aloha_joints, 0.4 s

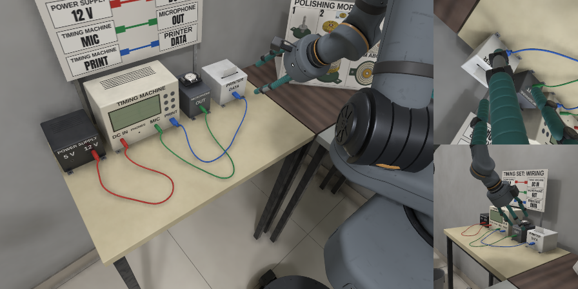R joints -25 70 31 138 -46 -40 115, 580 -122 164, 66 -1 -75, -75 1 -67, 80. Torso joints 839. Camera 138 429 633, 50 -44 -75, -59 -80 7
[-0.434, 1.229, 0.537, 2.401, -0.800, -0.692, 2.005, 0.63, 0.839]

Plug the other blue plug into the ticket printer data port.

[-0.236, 0.948, 0.354, 2.430, -1.143, -0.469, 2.312, 1.00, 0.839]
